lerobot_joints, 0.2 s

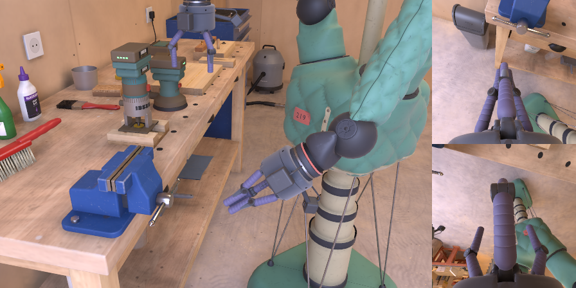R joints -18 23 17 89 -22 59 31, 526 -68 1119, 0 0 -100, 0 -100 0, 102. L joints 26 20 50 68 72 31 -95, 643 265 955, 62 -48 -62, -19 -86 48, 6. Torso joints 304. Camera 976 745 1371, -47 -76 -45, -85 52 0
{"right_j1.pos": -17.7, "right_j2.pos": 23.1, "right_j3.pos": 17.3, "right_j4.pos": 88.6, "right_j5.pos": -22.4, "right_j6.pos": 59.2, "right_j7.pos": 30.5, "right_grip.pos": 100, "left_j1.pos": 26.0, "left_j2.pos": 20.3, "left_j3.pos": 49.8, "left_j4.pos": 68.5, "left_j5.pos": 72.3, "left_j6.pos": 30.7, "left_j7.pos": -95.0, "left_grip.pos": 6, "t1.pos": 304.4}

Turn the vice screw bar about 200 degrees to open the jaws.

{"right_j1.pos": -17.7, "right_j2.pos": 23.1, "right_j3.pos": 17.3, "right_j4.pos": 88.6, "right_j5.pos": -22.4, "right_j6.pos": 59.3, "right_j7.pos": 30.5, "right_grip.pos": 100, "left_j1.pos": 26.3, "left_j2.pos": 29.6, "left_j3.pos": 55.7, "left_j4.pos": 54.1, "left_j5.pos": 87.6, "left_j6.pos": 39.2, "left_j7.pos": -108.5, "left_grip.pos": 8, "t1.pos": 304.5}
